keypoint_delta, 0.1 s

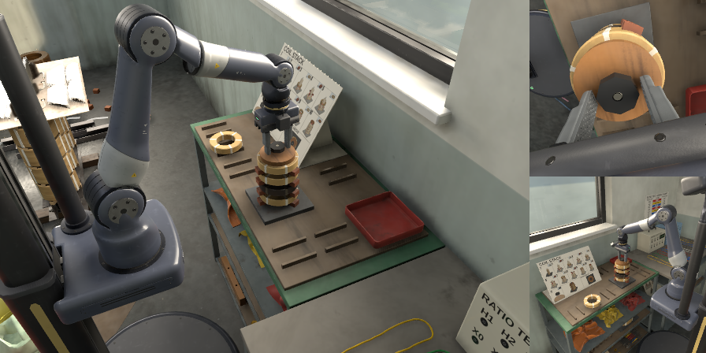R 9 664 964, 0 100 0, 89 0 46, 52. Base. Camera 881, -3 62 78, 100 4 0

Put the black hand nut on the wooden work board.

R500500500492501533507501467
